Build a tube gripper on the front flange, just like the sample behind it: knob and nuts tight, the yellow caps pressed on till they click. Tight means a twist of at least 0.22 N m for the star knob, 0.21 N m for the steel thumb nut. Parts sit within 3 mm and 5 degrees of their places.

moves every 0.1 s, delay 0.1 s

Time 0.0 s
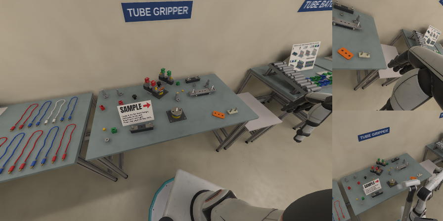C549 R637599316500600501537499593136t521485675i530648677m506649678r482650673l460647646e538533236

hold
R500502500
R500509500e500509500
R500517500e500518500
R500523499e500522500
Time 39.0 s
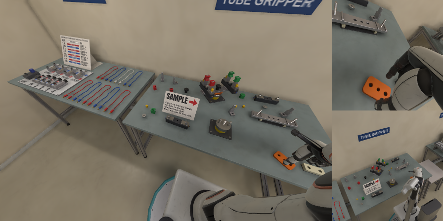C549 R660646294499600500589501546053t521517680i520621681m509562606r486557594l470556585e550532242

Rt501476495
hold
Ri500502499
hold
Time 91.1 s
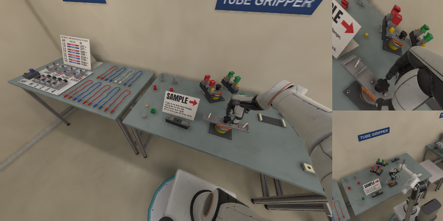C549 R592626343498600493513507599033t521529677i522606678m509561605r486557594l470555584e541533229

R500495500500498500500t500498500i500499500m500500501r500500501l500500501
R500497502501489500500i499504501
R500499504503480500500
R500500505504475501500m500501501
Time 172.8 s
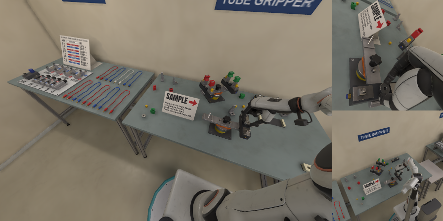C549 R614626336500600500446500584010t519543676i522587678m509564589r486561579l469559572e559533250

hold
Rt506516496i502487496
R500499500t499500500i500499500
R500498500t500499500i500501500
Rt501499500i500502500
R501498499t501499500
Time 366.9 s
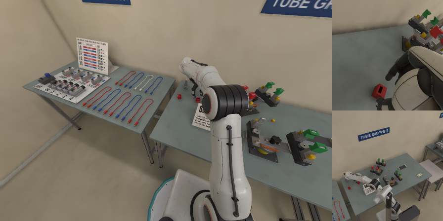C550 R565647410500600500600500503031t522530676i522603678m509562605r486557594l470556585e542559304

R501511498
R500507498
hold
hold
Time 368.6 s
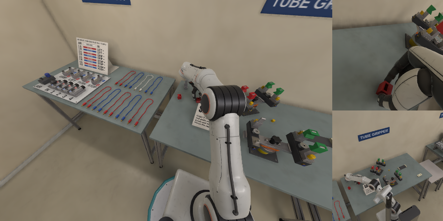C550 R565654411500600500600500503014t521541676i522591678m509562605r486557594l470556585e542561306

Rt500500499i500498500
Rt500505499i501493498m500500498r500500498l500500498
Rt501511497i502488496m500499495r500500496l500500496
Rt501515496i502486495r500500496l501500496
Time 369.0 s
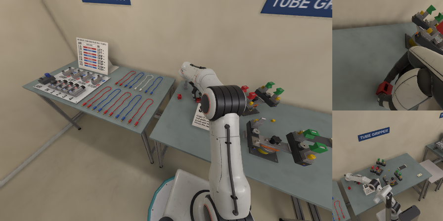C550 R565654411500600500600500503013t521541676i522589678m509562605r486557594l470556584e542561306

R500498499i502487496m500500495r500500496l501501496
R500493499t501515496i502487496m500500495r500500496l501501496
R502487497r500500496
R506479492501501500500i502486496m500500496r499501496l500501497
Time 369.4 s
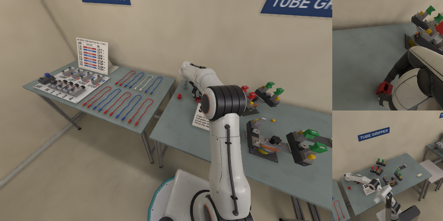C550 R565653411500600500600500503011t521542676i522588678m509562598r486557588l470557579e542560305

R510473486500502500500m500500496r499501496l500501497
R514467478500503500500
R519465470500504500500m500500496r500501496l500501497
R525462461500505500500
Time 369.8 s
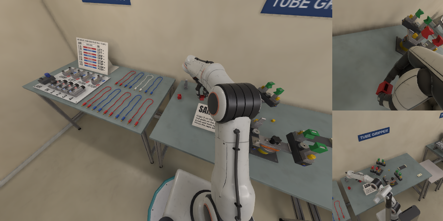C550 R570640403500600501600500500011t521542676i522588678m509562593r486558583l469558575e544554299

R529461455500506500500t502514497m500501497r500502498l500501498
R531464452499507500500
R532467451499507499500m500502499r499502499
R533467453499507499500
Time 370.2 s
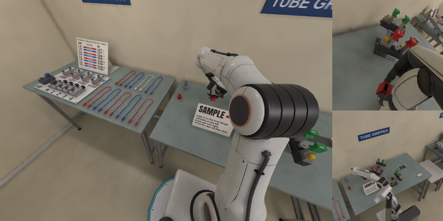C550 R583624384500600502600500491012t522542676i522588678m510563590r486560580l469559572e548542282

R534465455499508499500
R535467454498508500500
R535468452498507500500
R537469450499507499500
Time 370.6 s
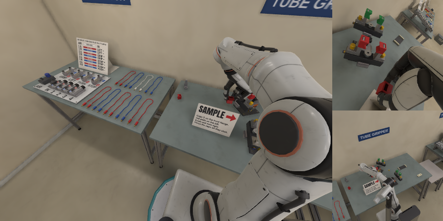C550 R597610364500600503598500480012t522542676i522588678m510564589r485561580l469559572e551535265

R536471451499508499500
R534473452499508499500
R530477455499507499500
R525485461498505499500
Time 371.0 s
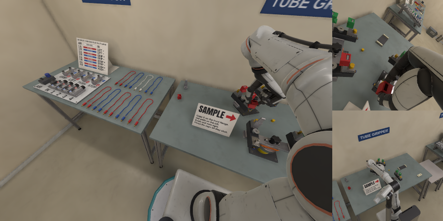C549 R612598344501600504595500469012t522542676i522588678m510564589r485561580l469559572e551532249

R522492468498505499500
R517501476499504499500
R512509484499503499500
R507512491
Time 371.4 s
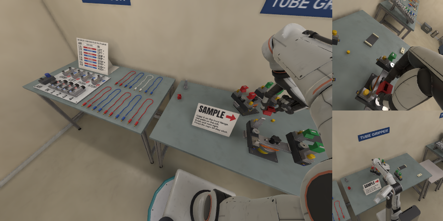C549 R621596331501600503593500464012t522542676i522588678m510564589r485561580l469559572e549532242

R502511497
R500506499
hold
hold
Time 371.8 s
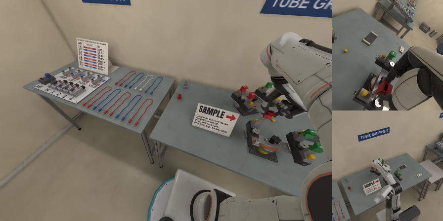C549 R622600330502600502593499463012t522542676i522588678m510564589r485561580l469559572e548532241

hold
R500501500
R500504500499500502500
R500505500499500503500
R500505500499500502500
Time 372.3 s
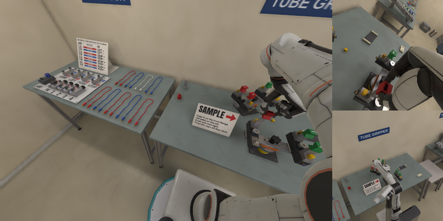C549 R622601330500600501593500463012t522542676i522588678m510564589r485561580l469559572e549532242

R499504499
R499505499
R499504499
R499505499
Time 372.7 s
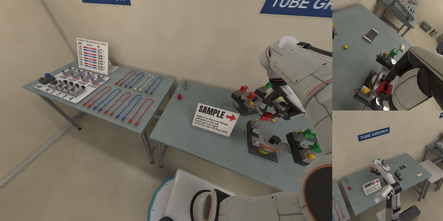C549 R622603330499600500593501463012t522542676i522588678m510564589r485561580l469559572e549532243

R500505500
R501505500
R500505499
R499506499
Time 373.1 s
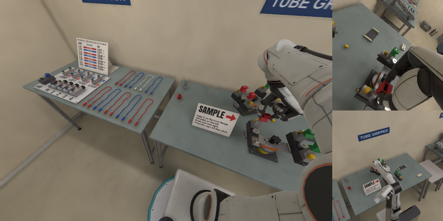C549 R622605330499600500593501463012t522542676i522588678m510564589r485561580l469559572e549532243

R499506499
R500506499
R500505500
R500505500
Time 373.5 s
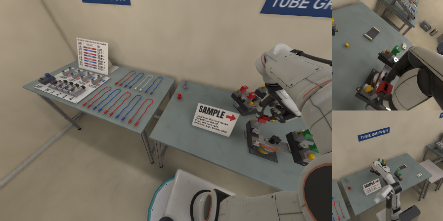C549 R621608330499600500593501463012t522542676i522588678m510564589r485561580l469559572e549532243

R500505499
R500506499
R500506500
R499505500
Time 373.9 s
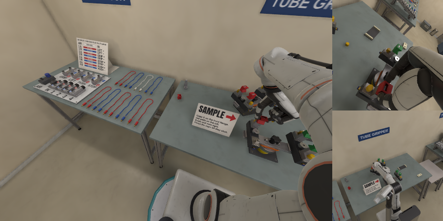C549 R621611330499600500593501463012t522542676i522588678m510564589r485561580l469559572e549532244

R499504499
R500504498
R500505498
R500499500
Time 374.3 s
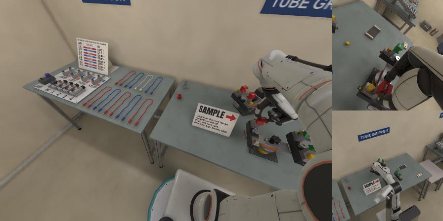C549 R621613330499600501593501463012t522542676i522588678m510564589r485561580l469559572e550532244

R499499500
hold
R500500499
hold
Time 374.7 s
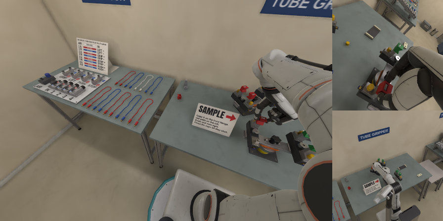C549 R621612330499600500593501463012t522542676i522588678m510564589r485561580l469559572e549532244

hold
R499499499t501512497i502489497
Rt500504499i500496499
R500499499t500499500i500501500
